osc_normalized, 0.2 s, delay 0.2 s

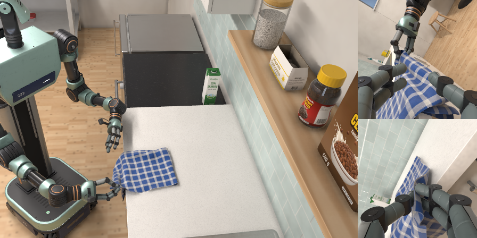R 694 -73 943, 57 81 -14, 34 -38 -86, 0, tips 0 -6 144, 12 5 145, -12 6 146. L 521 72 948, 56 -80 -23, -50 -11 -86, 30, tips 0 24 145, 12 -23 147, -12 -23 147. Camera 1348 -702 2194, -38 62 -68, 80 59 9

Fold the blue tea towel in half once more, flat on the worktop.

[0.000, 0.000, 0.000, 0.000, 0.000, 0.000, 1.00, 0.000, 0.000, 0.000, 0.000, 0.000, 0.000, 0.000, 0.000, 0.000, -0.056, 0.047, 0.021, 0.011, 0.007, 0.001, 0.52, 0.000, 0.000, 0.000, 0.000, 0.000, 0.000, 0.000, 0.000, 0.000]
